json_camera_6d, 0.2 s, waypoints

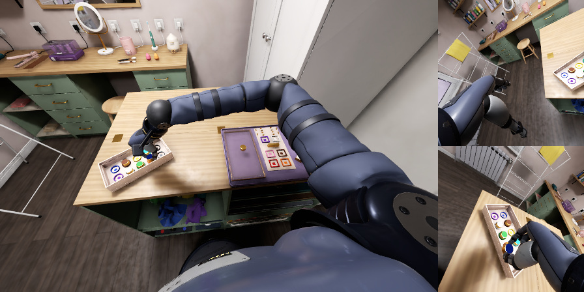R -247 36 534, 1 62 78, -98 -17 14, 10, tips 15 31 124, 16 66 125, 7 45 63, -11 43 56, -22 42 51. L -514 83 222, 0 62 78, 60 63 -49, 96, tips 15 12 123, 21 -106 124, 4 -106 125, -13 -107 122, -28 -104 102. Camera 535, 0 -62 -78
{"right": {"position": [-0.247, 0.036, 0.534], "rotation": [-0.220, 0.763, -0.608, -0.975, -0.168, 0.142], "gripper": 0.010, "thumb": [0.015, 0.031, 0.124], "index": [0.016, 0.066, 0.125], "middle": [0.007, 0.045, 0.063], "ring": [-0.011, 0.043, 0.056], "little": [-0.022, 0.042, 0.051]}, "left": {"position": [-0.514, 0.083, 0.222], "rotation": [0.798, -0.471, 0.376, 0.603, 0.626, -0.494], "gripper": 0.096, "thumb": [0.015, 0.012, 0.123], "index": [0.021, -0.106, 0.124], "middle": [0.004, -0.106, 0.125], "ring": [-0.013, -0.107, 0.122], "little": [-0.028, -0.104, 0.102]}}

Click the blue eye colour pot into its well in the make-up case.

{"right": {"position": [-0.301, 0.039, 0.532], "rotation": [-0.221, 0.764, -0.606, -0.975, -0.173, 0.137], "gripper": 0.000, "thumb": [0.016, 0.042, 0.121], "index": [0.017, 0.054, 0.122], "middle": [0.007, 0.045, 0.063], "ring": [-0.010, 0.043, 0.056], "little": [-0.021, 0.041, 0.051]}, "left": {"position": [-0.513, 0.083, 0.222], "rotation": [0.798, -0.471, 0.375, 0.602, 0.627, -0.494], "gripper": 0.096, "thumb": [0.015, 0.012, 0.123], "index": [0.021, -0.106, 0.124], "middle": [0.004, -0.106, 0.125], "ring": [-0.013, -0.107, 0.122], "little": [-0.028, -0.104, 0.102]}}
